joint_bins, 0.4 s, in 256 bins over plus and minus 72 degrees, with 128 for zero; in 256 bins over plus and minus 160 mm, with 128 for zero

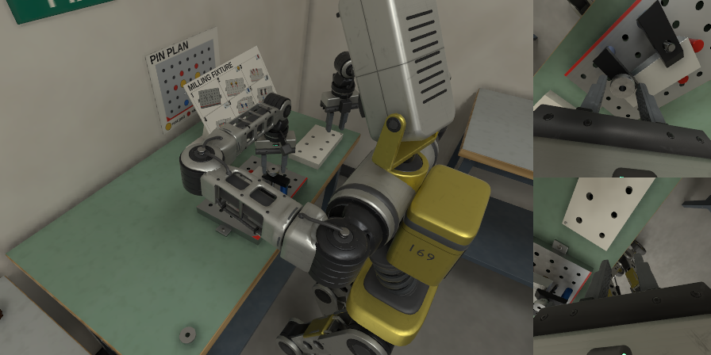R joints 96 81 -81 130 -79 101 -94, 311 -312 157, 0 0 -100, -60 -80 0, 36. L joints 94 5 -90 94 94 -90 40, 374 -60 112, 0 0 -100, 74 67 0, 46. Torso joints 403. Base. Camera -36 541 740, 43 -60 -67, -80 -60 2

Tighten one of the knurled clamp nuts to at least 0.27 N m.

128 128 128 128 128 128 128 84 131 128 125 128 130 130 219 106 128 128 128 128
